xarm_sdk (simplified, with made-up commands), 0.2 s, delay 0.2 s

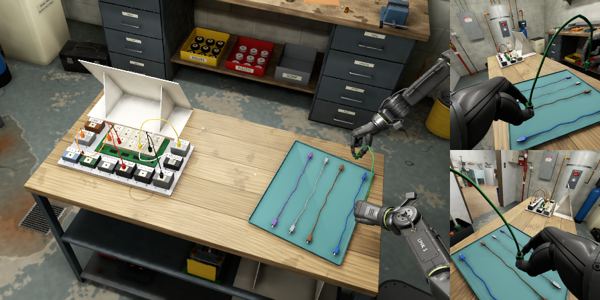R 551 -73 214, -17 50 -85, 96 28 -3, 1, tips 13 29 104, 15 48 105, 6 38 53, -8 36 47, -18 35 43. L 474 142 212, 6 -51 -86, -100 -9 -1, 0, tips 13 -31 104, 13 -50 105, 5 -37 53, -8 -36 47, -18 -35 42. Base. Camera 565 958 1214, 29 -61 -74, -88 -47 5
right.set_servo_cartesian([551.0, -73.2, 214.5, -178.0, -31.7, 105.0])
right.set_gripper_position(12)
right.move_thumb(13.4, 29.4, 103.8)
right.move_index(15.2, 48.5, 105.1)
right.move_middle(5.6, 37.7, 52.6)
right.move_ring(-8.2, 36.1, 47.0)
right.move_little(-18.4, 34.8, 42.8)
left.set_servo_cartesian([474.2, 142.1, 212.0, -179.0, -31.0, -85.4])
left.set_gripper_position(4)
left.move_thumb(13.5, -30.6, 103.9)
left.move_index(13.1, -49.8, 105.0)
left.move_middle(5.3, -37.3, 52.8)
left.move_ring(-8.5, -35.7, 46.8)
left.move_little(-18.4, -35.0, 42.4)
base.move(0.0, 0.0, 0.0)

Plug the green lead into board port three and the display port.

right.set_servo_cartesian([563.0, -41.1, 285.1, -178.9, -37.8, 113.9])
right.set_gripper_position(0)
right.move_thumb(16.5, 38.9, 100.7)
right.move_index(14.8, 39.0, 101.6)
right.move_middle(5.6, 37.7, 53.2)
right.move_ring(-8.3, 36.2, 46.9)
right.move_little(-18.0, 34.8, 43.2)
left.set_servo_cartesian([456.8, 130.0, 284.4, -179.6, -38.0, -82.1])
left.set_gripper_position(0)
left.move_thumb(13.4, -39.1, 101.4)
left.move_index(14.1, -41.8, 103.0)
left.move_middle(5.2, -37.9, 53.2)
left.move_ring(-9.0, -35.4, 47.2)
left.move_little(-18.1, -35.0, 42.9)
